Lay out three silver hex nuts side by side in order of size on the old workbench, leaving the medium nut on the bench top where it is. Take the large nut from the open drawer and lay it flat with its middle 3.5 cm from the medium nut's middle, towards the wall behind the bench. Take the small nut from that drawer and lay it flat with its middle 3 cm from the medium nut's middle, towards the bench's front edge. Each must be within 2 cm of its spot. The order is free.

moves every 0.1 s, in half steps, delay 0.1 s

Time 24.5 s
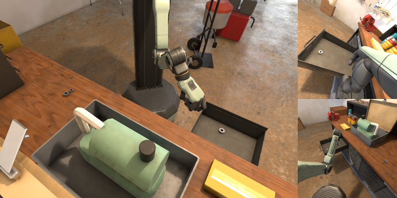C549 R557673384499600501568501427025t522526628i522587631m508553590r487548580e523663473

R601532502499488497500
R601532502
R604532501
R604532501
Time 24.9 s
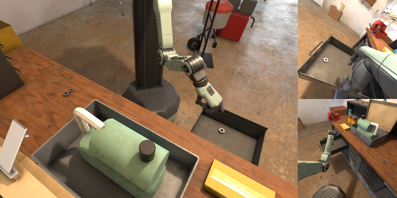C549 R580680384500600501574501433025t522526628i522587631m508553590r487548580e531662473

R599536501
R596544500
R587556499
R575570499
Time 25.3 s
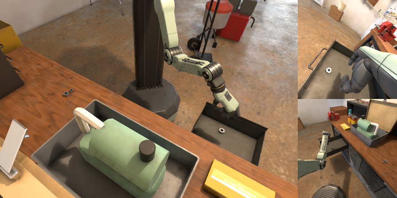C549 R602689384500600501574501433025t522526628i522587631m508553590r487548580e540660473

R558584499
R539594499
R521600501
R506598500
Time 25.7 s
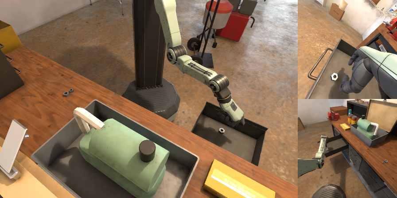C549 R614709384500600501574501433025t522526628i522587631m508553590r487548580e545659474

R501586498
R498568499
R498546499
R498528499
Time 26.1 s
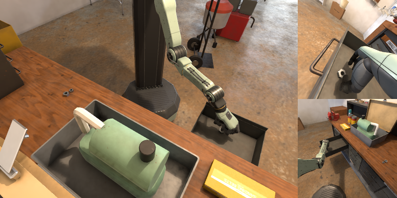C549 R615725385500600501574501433025t522526628i522587631m508553590r487548580e545659474

R498512499
hold
hold
R499502502
R499506504
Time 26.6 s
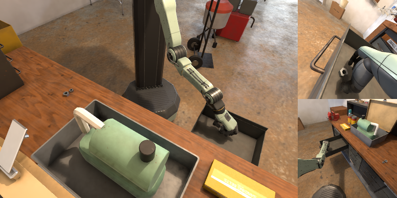C549 R614729384500600500574500433025t522526628i522587631m508553590r487548580e545659474

R499508504
R499510504
R499510504
R499510502
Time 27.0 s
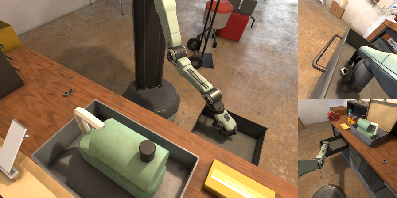C549 R614731385500600500574500433025t522526628i522587631m508553590r487548580e545660475

R499510502
R500510500
R500510500
R500510500
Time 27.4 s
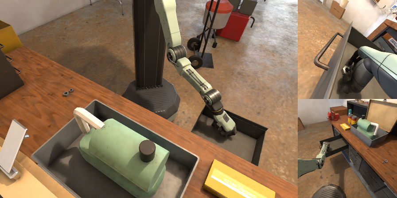C549 R614733386500600500574500433025t522526628i522587631m508553590r487548580e545660475

R500510500
R500510500
R500510500
R500510500
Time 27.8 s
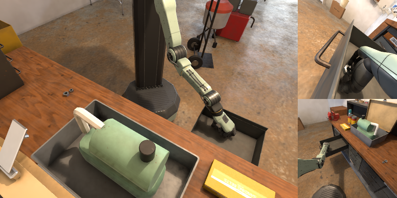C549 R614735386500600500574500433025t522526628i522587631m508553590r487548580e546659474

R500512500
R500500500
R497498501
hold
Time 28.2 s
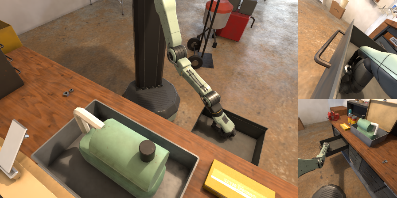C549 R614736385501600500574499433025t522526628i522586630m508553590r487548580e546659474

hold
hold
hold
Rt500503500i500497500
Rt500505500i500495500
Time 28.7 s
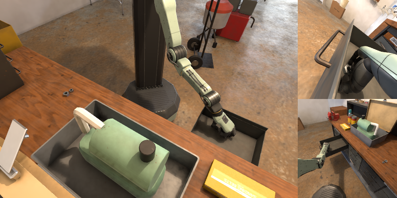C549 R614736385500600500574500433025t522526628i522587630m508553590r487548580e546659474

hold
Rt500503500i501495500
Ri501495500
Rt500501500i501495500
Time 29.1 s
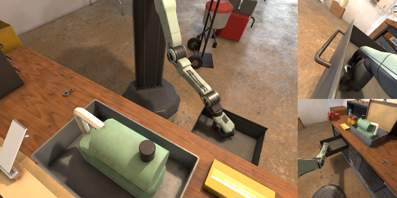C549 R614736385500600500574500433017t522531629i523582630m508553590r487548580e546659474

Rt500499500i499500500
Rt500501499i500498499m500500499r500500499
Rt501505498i501495498m500500496r500500496
Rt501508498i502492497
